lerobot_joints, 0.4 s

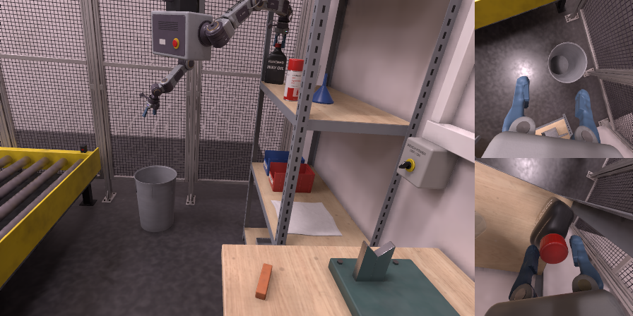R joints 135 6 -6 53 -29 -79 -152, 517 -246 1452, 4 9 -100, 15 99 9, 48. L joints 53 5 2 111 33 50 -57, 9 334 970, -8 37 -93, 98 20 0, 72. Torso joints 803. Base. Camera -973 -1262 1468, 71 59 -39, 67 -74 8
{"right_j1.pos": 135.4, "right_j2.pos": 6.1, "right_j3.pos": -6.4, "right_j4.pos": 53.3, "right_j5.pos": -28.7, "right_j6.pos": -78.7, "right_j7.pos": -152.0, "right_grip.pos": 67, "left_j1.pos": 53.4, "left_j2.pos": 5.2, "left_j3.pos": 2.0, "left_j4.pos": 111.2, "left_j5.pos": 33.3, "left_j6.pos": 50.2, "left_j7.pos": -57.0, "left_grip.pos": 100, "t1.pos": 802.6, "forward.pos": 0.0, "left.pos": 0.0, "turn_left.pos": 0.0}

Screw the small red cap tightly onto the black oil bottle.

{"right_j1.pos": 135.1, "right_j2.pos": 4.6, "right_j3.pos": -7.2, "right_j4.pos": 52.3, "right_j5.pos": -28.2, "right_j6.pos": -80.4, "right_j7.pos": -151.9, "right_grip.pos": 67, "left_j1.pos": 53.4, "left_j2.pos": 5.2, "left_j3.pos": 2.0, "left_j4.pos": 111.2, "left_j5.pos": 33.2, "left_j6.pos": 50.2, "left_j7.pos": -57.0, "left_grip.pos": 100, "t1.pos": 802.8, "forward.pos": -0.3, "left.pos": -0.1, "turn_left.pos": 0.0}
